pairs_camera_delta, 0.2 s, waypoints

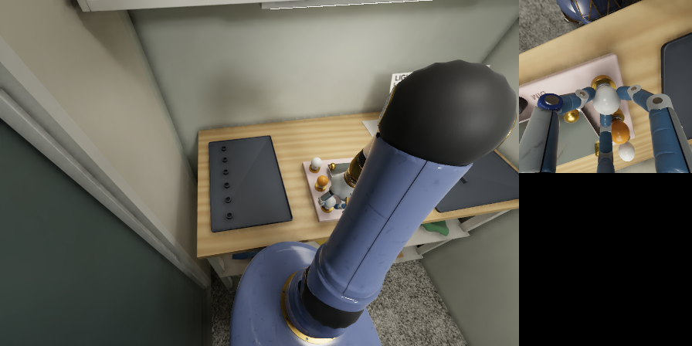R 236 92 726, -14 50 85, -74 -63 25, 32, tips 0 -24 146, 22 13 147, -20 12 146. Base. Camera 706, 0 -60 -80

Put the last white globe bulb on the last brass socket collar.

position x=+1 y=+0 z=-1 rotation rx=-0.2 ry=+0.0 rz=+0.0 grip=+22 thumb thumb_x=+0 thumb_y=-12 thumb_z=+0 index index_x=+9 index_y=+5 index_z=+0 middle middle_x=-10 middle_y=+5 middle_z=+0 | base forward=+0 left=+0 turn_left=+0.0
